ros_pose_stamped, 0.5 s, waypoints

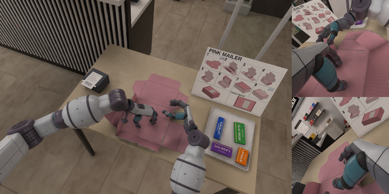R 866 -143 63, 15 95 -29, 97 -19 -14, 62, tips 21 17 153, 30 99 155, 6 99 154. L 738 -54 24, -10 -13 -99, -67 74 -3, 55, tips 21 -20 153, 30 -96 154, 6 -95 154. Base. Camera 290 -219 993, 52 20 -83, 40 -92 3
right_pose: {position: {x: 0.8661, y: -0.1432, z: 0.0633}, orientation: {x: -0.646, y: -0.477, z: -0.424, w: 0.419}}
right_gripper: {position: 0.0620}
right_thumb: {thumb_x: 0.0213, thumb_y: 0.0166, thumb_z: 0.1534}
right_index: {index_x: 0.0300, index_y: 0.0991, index_z: 0.1547}
right_middle: {middle_x: 0.0058, middle_y: 0.0990, middle_z: 0.1544}
left_pose: {position: {x: 0.7379, y: -0.0543, z: 0.0245}, orientation: {x: 0.358, y: -0.930, z: 0.044, w: 0.072}}
left_gripper: {position: 0.0553}
left_thumb: {thumb_x: 0.0212, thumb_y: -0.0198, thumb_z: 0.1532}
left_index: {index_x: 0.0300, index_y: -0.0959, index_z: 0.1545}
left_middle: {middle_x: 0.0058, middle_y: -0.0951, middle_z: 0.1541}
base: {forward: 0.0000, left: 0.0000, turn_left: 0.000}

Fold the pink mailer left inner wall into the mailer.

right_pose: {position: {x: 0.8346, y: -0.1458, z: 0.0833}, orientation: {x: -0.661, y: -0.417, z: -0.422, w: 0.459}}
right_thumb: {thumb_x: 0.0206, thumb_y: 0.0164, thumb_z: 0.1534}
right_index: {index_x: 0.0300, index_y: 0.0996, index_z: 0.1547}
right_middle: {middle_x: 0.0056, middle_y: 0.0998, middle_z: 0.1543}
left_pose: {position: {x: 0.7371, y: -0.0532, z: 0.0110}, orientation: {x: 0.355, y: -0.931, z: 0.031, w: 0.083}}
left_gripper: {position: 0.0590}
left_thumb: {thumb_x: 0.0204, thumb_y: -0.0201, thumb_z: 0.1532}
left_index: {index_x: 0.0300, index_y: -0.0960, index_z: 0.1544}
left_middle: {middle_x: 0.0051, middle_y: -0.1050, middle_z: 0.1581}
base: {forward: 0.0000, left: 0.0002, turn_left: 0.000}
